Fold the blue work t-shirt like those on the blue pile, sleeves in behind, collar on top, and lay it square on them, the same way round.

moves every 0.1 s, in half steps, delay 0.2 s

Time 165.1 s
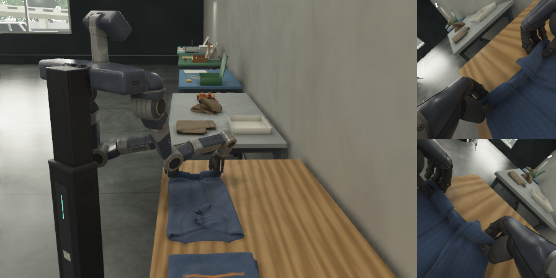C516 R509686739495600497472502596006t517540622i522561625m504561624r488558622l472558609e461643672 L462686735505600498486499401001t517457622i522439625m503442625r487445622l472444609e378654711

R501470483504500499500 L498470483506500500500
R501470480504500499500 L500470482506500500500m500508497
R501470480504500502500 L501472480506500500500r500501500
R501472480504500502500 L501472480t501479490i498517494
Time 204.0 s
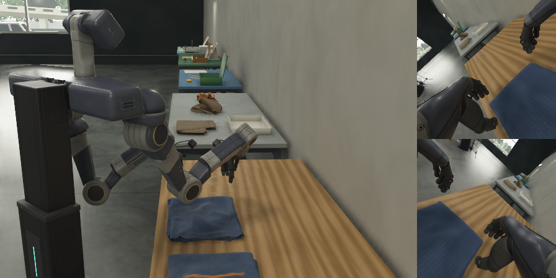C516 R521655651495600503472496596055t515512624i521582625m504582625r488583622l472584609e481638580 L471655647505600504486504401055t515488624i521419625m504418625r488417621l472415609e403650599

hold
hold
hold
hold
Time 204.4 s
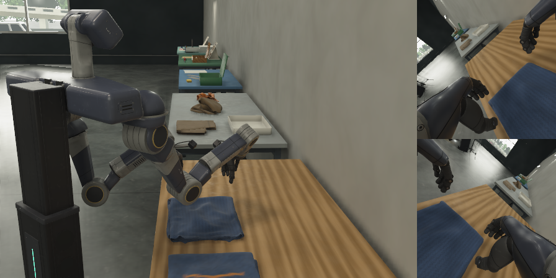C516 R522654648495600504472495596055t515512624i521582625m504582625r488583622l472584609e481637580 L471654644505600505486505401055t515488624i521419625m504418625r488417621l472415609e403650599

hold
hold
R497504505 L497506505
R497512511i500499500r500499500 L498512513m500501500r500501500l500501500
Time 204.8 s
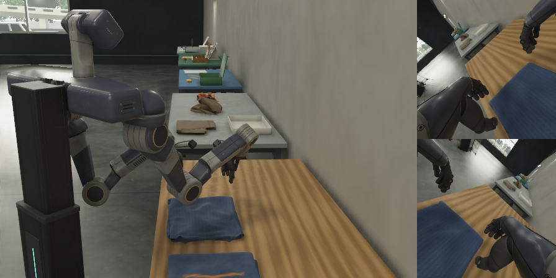C516 R521654648495600504472495596055t515512624i521582625m504582625r488583622l472584609e481637580 L471654645505600505486505401055t515488624i521419625m504418625r488417621l472415609e403650599

R495520518499500499500 L496520520499500499500
R493526522497500500500t500501500l500499500 L496526522497500500500t500499500
R491530526m500499500 L494530527i500501500
R491532529499500499500r500499500 L494532529497500500500r500501500l500501500
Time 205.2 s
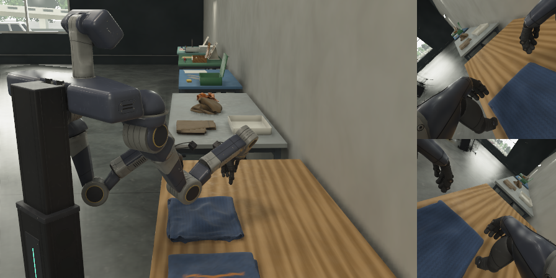C516 R521657651495600503472495596055t515512624i521581625m504582625r488582622l472584609e481637580 L471657647505600504486505401055t515488624i521419625m504418625r488418621l472416609e402650600

R493534531499500499500t500505500i500497500m500498500 L495536531t500495500i500503500m500502500
R491536532497500500500t500501500i500499500m500499500r500499500 L494536532499500499500t500499500i500501500m500501500
R491536532497500500500t500505500i500497500m500498500 L494536532499500499500m500501500
R491532529499500499500t500499500i501500500m500499500r500499500l500499500 L495534531497498500500t500501500r500501500l500501500
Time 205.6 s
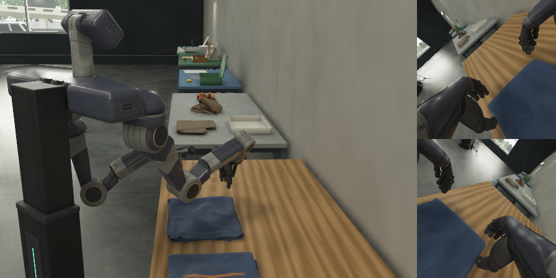C516 R520664657495600502472497596052t515513625i521580625m504580625r488581622l472583609e481636582 L470664653505600502486503401052t515487624i521420625m504419625r488419621l472417609e399651601

R491530526499500499500i501500500 L496532528
R494528524i500501500m500501500 L496528525499500499500
R495520518 L496522517
R495512512499500499500 L498514513
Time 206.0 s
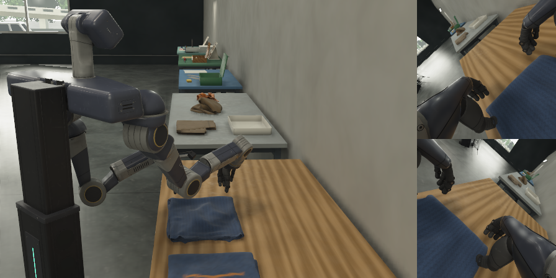C516 R518672664495600499472499596049t515515625i522579625m504579625r488581622l472582609e481634584 L470672660505600500487501401051t515486624i521420625m504420625r488420621l472418609e398652603

R497506505
hold
hold
hold
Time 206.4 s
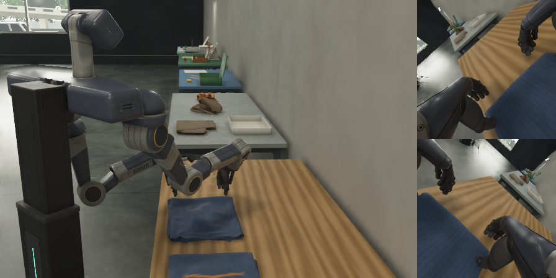C516 R518675667495600498472501596050t515514625i521579625m504580625r488580622l472582609e482632586 L469676663505600500487500401051t515486624i521420625m504420625r488420621l472418609e397652603

hold
R499514499497500500500 L497514500496500498500
R499528499494500500500 L499528501493500498500
R499534499493500501500 L499534501492500500500
R500532500493500498500 L500534500493500501500
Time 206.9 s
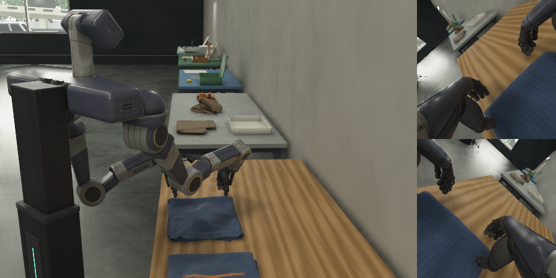C516 R518678667495600497472502596050t515514625i521579625m504580625r488580622l472582609e482632586 L469678663506600498487498401051t515486624i521420625m504420625r488420621l472418609e397652604

R499532499493500498500 L500534500493500501500
R497530500493500498500 L500530500493500498500
R497518500 L499518499
hold
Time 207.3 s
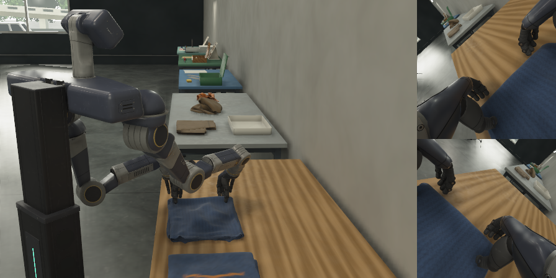C516 R518685667496599491472507596050t515514625i521579625m504580625r488580622l472582609e483631587 L470685663505600492487493401051t515486624i521420625m504420625r488420621l472418609e396653604

hold
R497498497
L499500499
R499504499 L499504499
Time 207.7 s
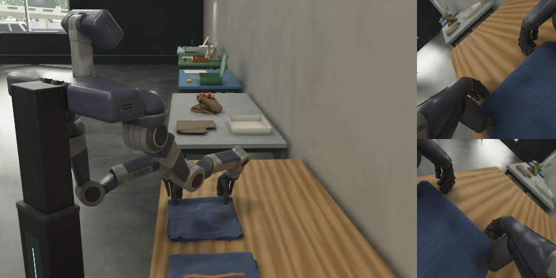C516 R518687667496599490472509596050t515514625i521579625m504580625r488580622l472582609e484630587 L470687663506599491486492401051t515486624i521420625m504420625r488420621l472418609e396653604

R499510499 L499510499
R499510499 L499512499
R499508499 L499508499
L499506499
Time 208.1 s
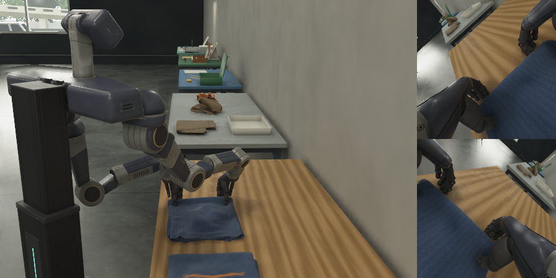C516 R518688667496599490472509596051t515514625i521579625m504580625r488580622l472582609e484630587 L470688663506599491486492401051t515486624i521420625m504420625r488420621l472418609e395653604

hold
Rt500501500
hold
Rr500497500l500497500 L499504499r500503500l500503500
R499504496t500506500i500497500m500498500r500494500l500494500 Lt501492500i500504500m500502500r500506500l500505500
R499504493499500501500t500503500m500496500r500497500l500497500 L499504496500500500500t501483498i500508499m500504499
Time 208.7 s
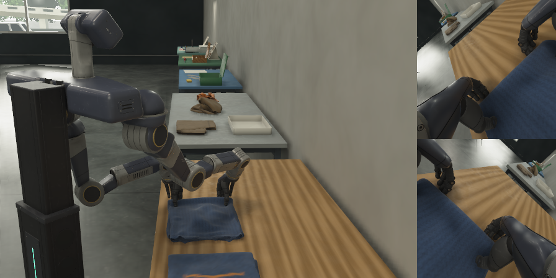C516 R518689667496599490472509596051t515514624i521579625m504580625r488580622l472582609e484629588 L470689663506599491486492401051t515486624i521420625m504420625r488420621l472418609e395653604

R499504493t500506500m500498500r500496500l500497500 L499504493t502473494i500513498m500508498l500503500
R499504493t501517497i500492499m500495499r500496500l501497500 L497504494500500500500t502471492i500515497m500509498r500504500l500504500
R499504493t502527493i500486497m500493498l501496500 L496504496t502479494i500512498m500508499r500505500l500505500
R499504493500500500500t502529492i499484497m500491498r500496500l500496500 L497502497499500501500t500491498m500506500r500507500l500507500
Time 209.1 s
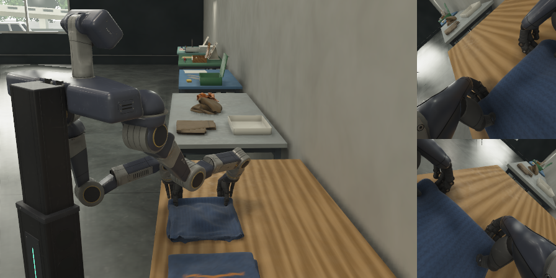C516 R518689666496599489472509595045t515517624i521577625m504577625r488576622l472577609e484629588 L470689662506599490486491401033t516474623i521428624m504425624r488425621l472423609e395653604

Rt502521494i499488498m500492499r500495500l500495500 L497502497t499500501i500503500r500507500l500506500
R499502496t500507499i500494500r500494500l500494500 L497502494t499503502i500502501m500503501r500506500l501505500
Rt500499502i500496500r500494500l500494500 L497502494499500499500t499505502i500501501r500505500l501504500
Rt499497502i500497500m500498501r500494500l500494500 Lt499506502l500503500
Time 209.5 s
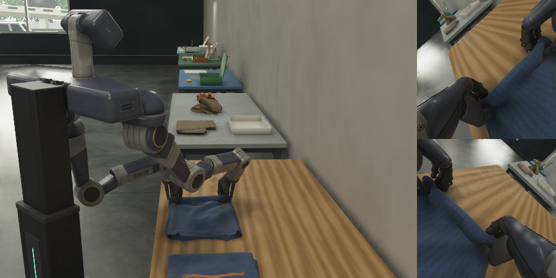C516 R518689666496599489472510595010t517541619i520564623m504568623r488570622l472572609e484630587 L470689662506599489486490401012t517461620i521435624m504432624r488432622l472431609e395653604

R499502496497500500500t499495502i500498500r500495500 Lt499505502i500501500r500504500l500503500
Rt499494502i500499500r500496500l500497500 Lt499505502
R499502496500500500500t499494502r500497500l500498500 Li500499500
Rt499495502 Lt499504501
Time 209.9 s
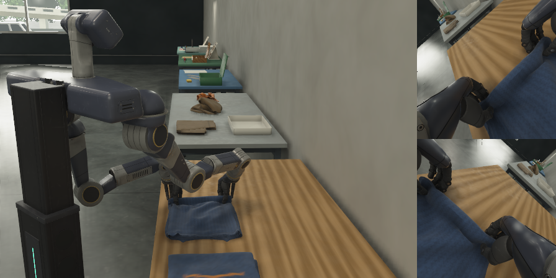C516 R518689666496599488472510595011t517539621i521564625m504565624r488563622l472565609e484630587 L470689662507599489486490401016t516466622i521435625m504434625r488436622l472435609e395653604

R499504496t499495502i500500501l500499500 Lt499504501
Rm500500501
Rr500499500l500499500 Lt499504501
Rm500499500r500498500l500499500
Rl500498500
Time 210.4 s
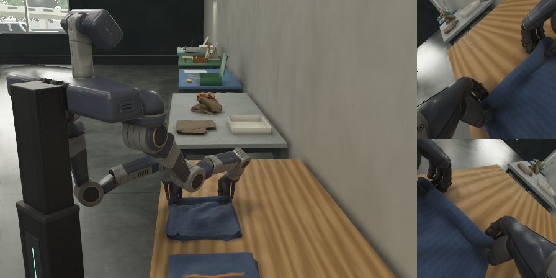C516 R518688666496599489472510595015t516534623i521564626m504564625r488560622l472562609e484630587 L470689662507599489486490401019t516468623i521434625m504434625r488438622l473436609e395653604

Lm500500501
hold
hold
Rt499496501
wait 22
R500504492 L496502493501500501500t499504501
R502502487503500500500r500501500l500502500 L496502490504500502500t499502501i500502501m500502500r500497499l500497500
R502502485506500500500t499496501r500504500l500505500 L496502487506500500500t500498500i500501500m500502499r500501499l500501500
R501502486506500500500t499499501i500497500m500498500r500503500l500503500 L496500487506500500500t500490498i500505499m500504499
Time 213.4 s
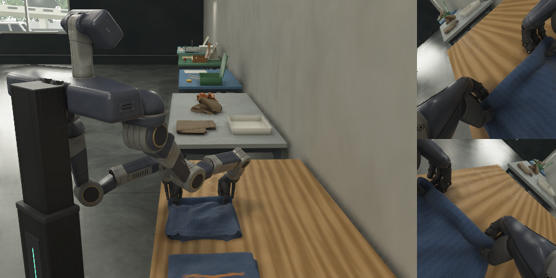C516 R518688665496599488472510595015t516534623i521564626m504564625r488559622l472560609e484630587 L470688661506599489486490401020t516469623i521434625m504434626r488438622l473436609e394653604

R502500487t499504500i500495499m500499500r500498500l500498500 L498500489504500502500t501481494i499511497m500507498r500503500l500503500
R503500489504500502500t500512496i500491497m500497499 L498500491504500502500t502477490i499514495m500508497
R502502487507500502500t502521492i500486495m500493498r500495499l501496500 L498500491507500502500t502478491i499513496m500508497r500503500l500502500
R501500489508500500500t502524489i499485494m500492497 L496500490508500500500i500513495m501507497r500503500l500502500
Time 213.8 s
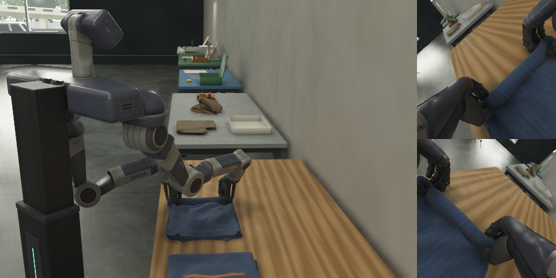C516 R519688663496600492472507596013t516535624i521563626m504563625r488561622l472563609e483633585 L469688659506600493486494401011t516463622i521437625m504437625r488438621l472437609e393653604

R500498492507500499500i499486495 L496500493508500500500i500513496
R500500494504500499500r500498500l500499500 Lt502481491i499514495m500508497r500503500l500502500
R500500497503500500500i500485495
Rm500494498l500499500 L497500497501500501500t502480491
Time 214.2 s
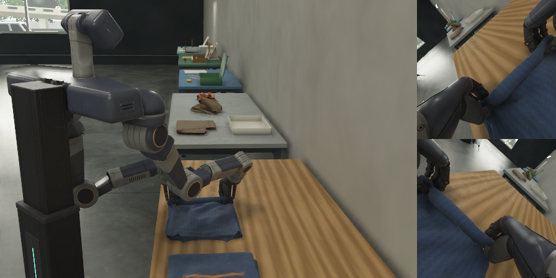C516 R519688662495600497472501596004t516541622i520560624m504559624r488558622l473559609e481636582 L469688658506600498486499401006t517459622i521438625m504439624r488440622l472440609e391654603

Rt502521490r500498500l500499500
Ri499484494l500498500 Lt502480491i500515495r500502499
Rt502522490r500497499 Lm501508497
Rm501494498 L499502499l500501500
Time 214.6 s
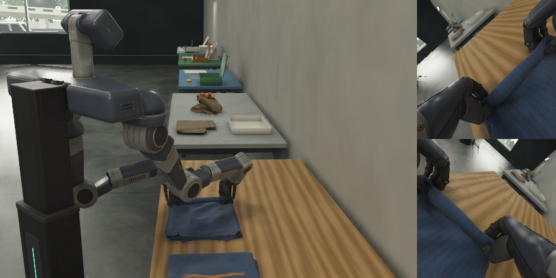C516 R519688662495600499472500596004t516541622i521560625m504559624r488557622l473558609e481636582 L469688658505600499486500401005t516459622i520437625m503439625r487441622l472441609e390654603

Lr500502500
hold
Rm500493497r500498500
R500496497501500499500 L497496497r500503499
R500490494503500500500i499483494 L499490496503498500500
R499482493506500500500 L499482493506498500500
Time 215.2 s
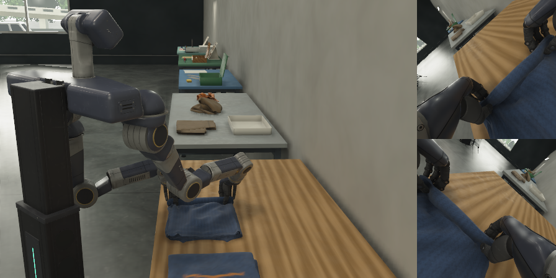C516 R519688662495600499472500596003t517541622i521560625m504559624r487556622l473556609e481636582 L469688658505600499486500401005t516459622i520437625m504439625r487441622l472442609e390654603

R499474490508500500500t502523489 L499476490508500500500t502479490m501508497
R501470489508500500500r500498499l500499500 L498472489508500500500i500515495
R499468487508500500500 L499470487508500500500
R501466486508500500500 L501468486510500502500m500508497
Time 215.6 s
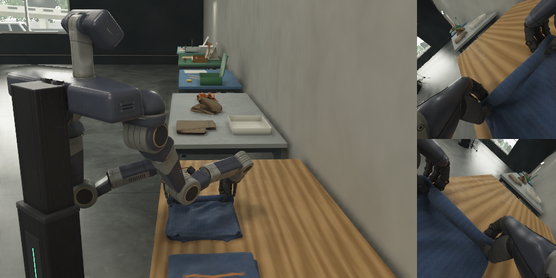C516 R519684660494600503472495596003t517540622i522559625m504558624r487556622l473556609e480638580 L469684657505600504487504401005t516459622i520438625m504440625r487442622l472442609e390654603

R499468484508500500500 L499466484510500499500i499516495
R499468484508500500500 L499468484508500500500m500509497l500501500
R499468484508500500500 L499468484508500500500
R501470483508500500500 L499468484508500500500t502478490i499516494r501503499
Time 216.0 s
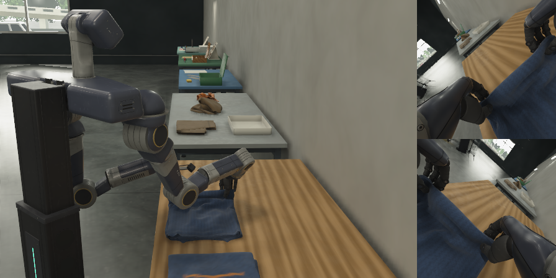C516 R520677658494599510472489595003t517540622i522559625m504558624r487555622l472555609e478640577 L469677654505599511487511402005t517459622i521438625m504440625r487442622l472442609e390654603

R501470486508500500500 L499470484508500500500m500509496l500501500
R501472486507500502500 L499474484507500502500
R499474487506500500500 L498476486506500500500t502477490
R499480490506500500500 L498480491506500500500i500517494r500503500
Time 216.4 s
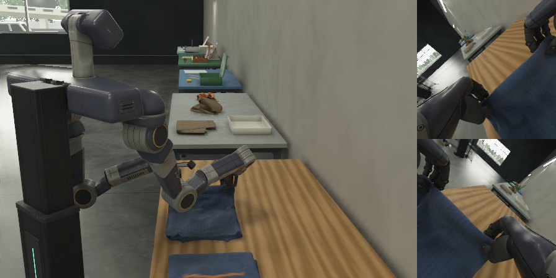C516 R520670655494599516472483594003t517541622i522559625m504558624r487555622l472555609e477642575 L470670651504598517486517402004t517459622i521438625m504441625r487443622l472443609e391654602

R499486493 L497486494m501509496
R499492496 Lt502477489i499517494m501510496
Lr500503499l500501500
hold
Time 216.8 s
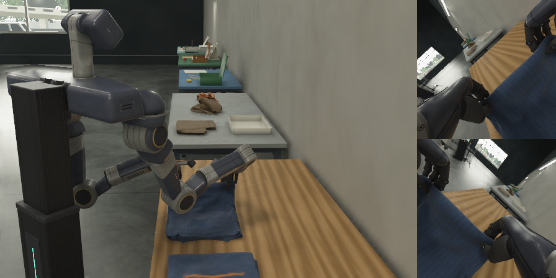C516 R520667653493598519472480594003t517541622i522559625m504558624r487555622l472555609e477643574 L470667650504598520486520403004t517459623i522438626m504440626r487443623l472444609e392653602

hold
R497490497 L499490496i499518494
R499480493503500500500 L498480491503500500500
R499468487 L498470486t502476489r501503499
R501460483503500500500e500496506 L498460483506500500500i500518493m500510496e518494487
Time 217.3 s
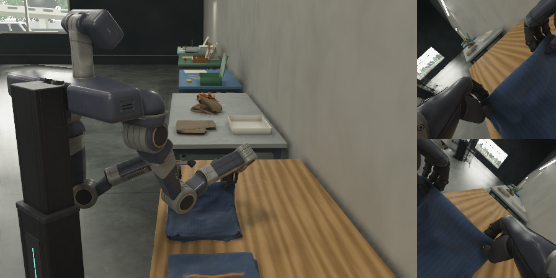C516 R520666653493598519472480594003t517541622i522559625m504558624r487555622l472555609e477643574 L470666649504598520486520403004t517459623i521438626m504441626r487444623l472445609e393653602

R500454482506500500500 L500452482506500500500l501501500
R500450482507500502500 L500450482506500500500r500504499
R501448480506500500500 L500450482506498500500t502475488m501511495
R501446480506500500500 L498448480506500500500
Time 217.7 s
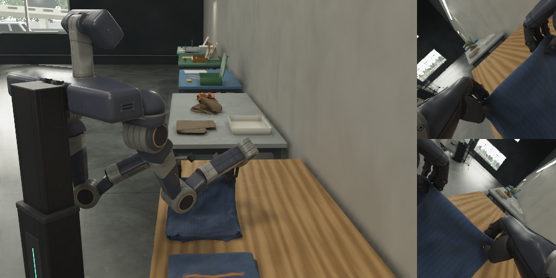C516 R520658650493597522472477593003t517541622i522559625m504559624r487555622l472555609e477643574 L470658646504597523486523404004t517459623i521439626m503441626r487444623l472445609e396652600

R500446479506500500500 L500446479507500502500
R500444479506500500500 L498444480507500502500
R500444479506500500500 L500444479507500499500
R500444482507500502500 L498446480507500499500
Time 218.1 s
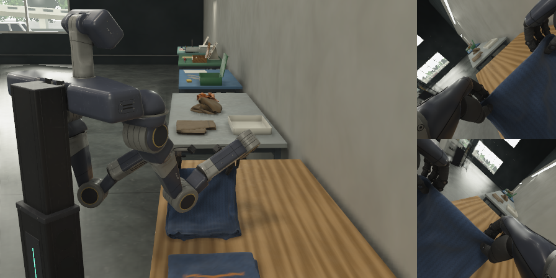C516 R521647646493596527472472592003t517541622i522559625m504559624r487555622l472555609e478642575 L470647642503596528486528405004t517459623i522439626m504442626r487445623l473446609e401650598

R498444483507500502500 L500446482507500502500
R498444483506500500500 L499444484506500500500e534480475
R499444484506500500500 L498444486506500500500e530478462
R499442487 L496444487506500500500e529474455
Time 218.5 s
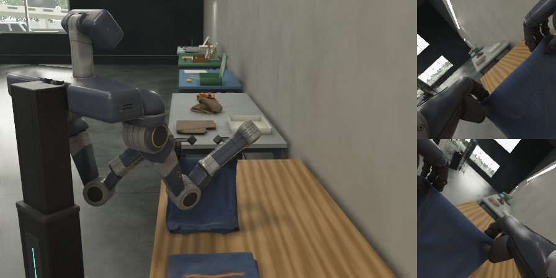C516 R521635642492595532473468591003t517541622i522559626m504559624r487555622l472555609e481640577 L471635638503595532486532406004t517459623i522439626m504442626r487445623l473446609e407648595

R499442490503500500500 L498442489e528470451
R498442491504500499500 L498442491506500500500e527464449
R498442491506500500500 L498442491e525464456
R498442491506500500500 L498444491506498500500e526464460
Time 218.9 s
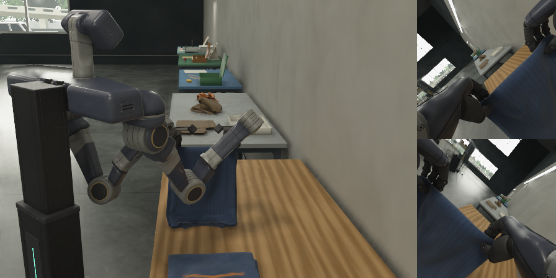C516 R521623639492593535473465589003t517541622i522559626m504559624r487555622l472555609e484636580 L471622636503594535486535408004t517459623i522439626m504442626r487445623l473446609e414642586

R498442491e532476506 L498444491506498500500e525464462
R498442491504500502500e540478496 L498444491506500500500e526466472
R499444490506500500500e537478494 L498444491
R499448493e534478493 L496446493504500499500
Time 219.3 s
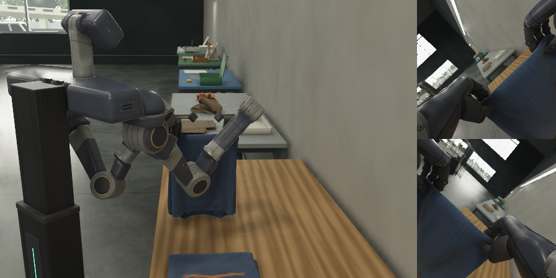C516 R521610638492592538473461588003t517541622i522560626m504559625r487555622l472555609e489631583 L471610634502592539486539409004t517459623i522439626m504442626r487445623l473446609e419634577

R497450494503500500500e534478493 L495450494506500500500
R497454494504500502500e533480492 L495454494
R497462494e527484492 L497464494503500500500
R496474496503500500500e517488492 L497476497i498519493
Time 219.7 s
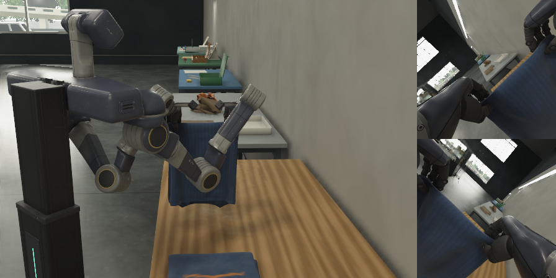C516 R521599636492591540473459587003t517541622i522560626m504559625r487555622l472555609e497626581 L471599632502591542486542410004t517459623i522439626m504441626r487445623l473446609e424627573

R496486498e509494495 L496488498
L496494498501500499500
hold
hold
